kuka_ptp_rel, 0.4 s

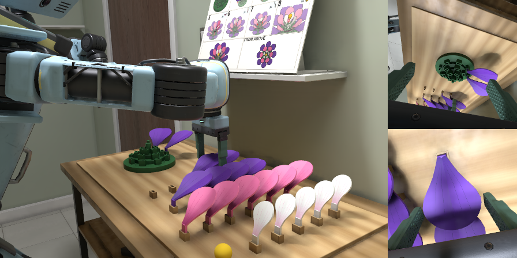R joints 109 50 -85 102 83 -89 52, 519 -268 75, 1 0 -100, 0 100 0, 92. L joints 106 64 -58 127 108 -85 -21, 401 203 225, 2 -44 -90, 100 8 -2, 110. Torso joints 379. Base. Camera 4 -1014 351, 52 83 -21, 84 -53 -4

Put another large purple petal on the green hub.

R: PTP_REL {A1 0.01, A2 0.01, A3 -0.01, A4 -0.02, A5 0.02, A6 0.01, A7 -0.12}
R: GRIP(52.2)
